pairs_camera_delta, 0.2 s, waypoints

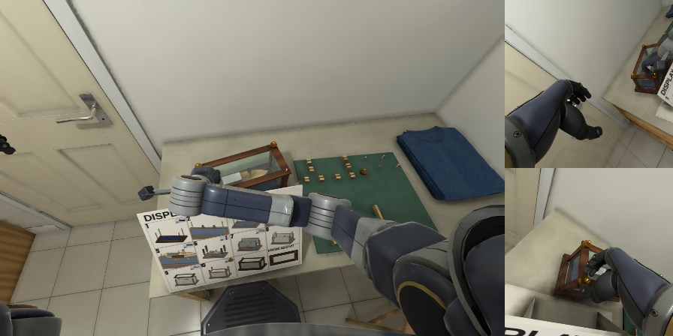R -144 73 662, 0 55 83, -4 -83 55, 24, tips 14 27 124, 24 66 125, 6 67 125, -10 41 61, -22 40 56. L -457 0 379, 8 38 92, -36 87 -33, 66, tips 15 -6 125, 21 -87 125, 4 -87 125, -12 -88 122, -27 -89 109. Base. Head -9 56. Camera 1576, 0 -55 -83

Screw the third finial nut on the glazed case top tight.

R: position x=+0 y=+0 z=+0 rotation rx=+0.0 ry=-10.4 rz=-15.9 grip=-1 thumb thumb_x=+0 thumb_y=+0 thumb_z=+0 index index_x=+0 index_y=+0 index_z=+0 middle middle_x=+0 middle_y=+0 middle_z=+0 ring ring_x=+0 ring_y=+0 ring_z=+0 little little_x=+0 little_y=+0 little_z=+2 | L: position x=+0 y=+0 z=+0 rotation rx=+0.3 ry=+0.0 rz=-0.4 thumb thumb_x=+0 thumb_y=+0 thumb_z=+0 index index_x=+0 index_y=+0 index_z=+0 middle middle_x=+0 middle_y=+1 middle_z=+0 ring ring_x=+0 ring_y=+0 ring_z=+0 little little_x=+0 little_y=-1 little_z=+0 | base forward=+0 left=+0 turn_left=+0.0 | head pan=+0.1 tilt=-0.2
